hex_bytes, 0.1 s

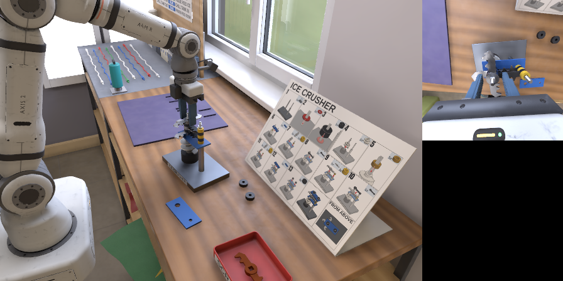R -70 468 852, 1 100 0, 58 0 -82, 41. Camera 643, 0 54 84, 100 0 0

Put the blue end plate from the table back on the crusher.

8027FF7EC800800800A16
